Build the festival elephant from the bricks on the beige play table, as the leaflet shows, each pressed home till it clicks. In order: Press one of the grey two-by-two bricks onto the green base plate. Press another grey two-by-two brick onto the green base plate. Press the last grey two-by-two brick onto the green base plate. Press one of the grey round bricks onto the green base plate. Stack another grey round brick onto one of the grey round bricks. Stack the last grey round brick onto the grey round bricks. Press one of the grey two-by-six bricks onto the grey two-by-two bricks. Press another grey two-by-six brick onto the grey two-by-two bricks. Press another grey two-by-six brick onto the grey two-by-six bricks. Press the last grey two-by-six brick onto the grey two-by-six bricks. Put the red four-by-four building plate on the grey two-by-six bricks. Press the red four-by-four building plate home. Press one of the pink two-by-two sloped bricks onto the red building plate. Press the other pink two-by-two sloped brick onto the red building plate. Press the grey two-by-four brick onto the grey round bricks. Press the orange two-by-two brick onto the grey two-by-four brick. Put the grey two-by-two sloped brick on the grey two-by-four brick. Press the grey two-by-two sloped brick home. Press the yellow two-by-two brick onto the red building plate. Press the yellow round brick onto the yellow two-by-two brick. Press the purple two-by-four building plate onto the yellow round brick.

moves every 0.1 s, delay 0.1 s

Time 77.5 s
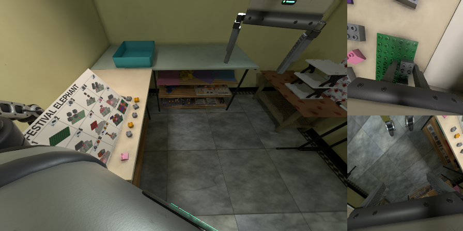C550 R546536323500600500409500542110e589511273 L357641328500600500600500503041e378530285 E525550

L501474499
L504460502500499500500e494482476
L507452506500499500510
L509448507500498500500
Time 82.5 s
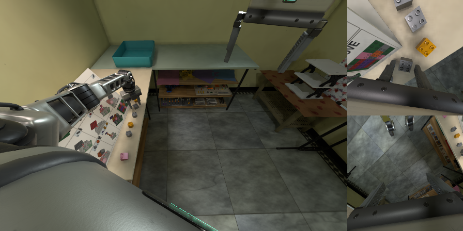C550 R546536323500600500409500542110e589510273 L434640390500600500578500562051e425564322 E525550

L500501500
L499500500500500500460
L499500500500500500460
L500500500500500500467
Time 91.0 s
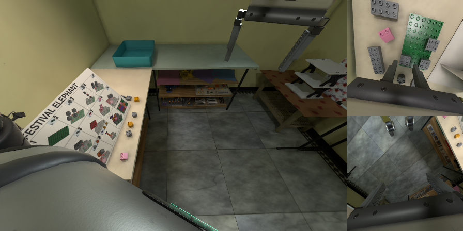C550 R546535323500600500409500542110e588510273 L344628311500600500600500505041e374524268 E525550

hold
hold
B504500501
B516500504
B531500508
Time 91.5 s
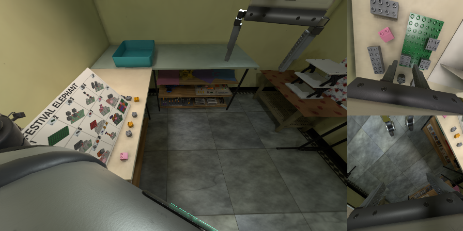C550 R546535323500600500409500542110e589510275 L344629311500600500600500505041e375524269 E525550

B545500511
B553501512
B555501513
B549501512
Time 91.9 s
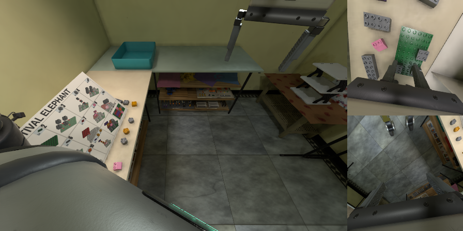C550 R546535323500600500409500542110e589510276 L343628311500600500600500505041e375524270 E525550

L500500499 B538500509
B522500505
hold
hold
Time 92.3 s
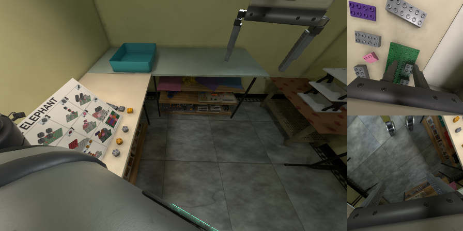C550 R546535323500600499409500542110e588510273 L343628310499600500600501505041e374524267 E525550

hold
hold
hold
hold
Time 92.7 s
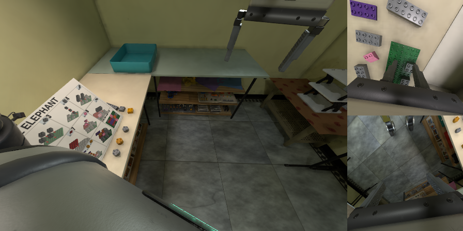C550 R546535323500600500409500542110e588510273 L344629310500600500600500505041e374524268 E525550

hold
L504489503500500500510
L508477507500499500500
L511465510500496500500
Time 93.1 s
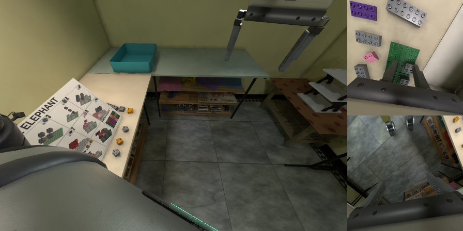C550 R546535323500600500409500542110e589510273 L345625311500600500600500505051e375521266 E525550

L513459514501494500500
L514454517501491500500
L515452518501488500500e504481488
L515452518502486500500
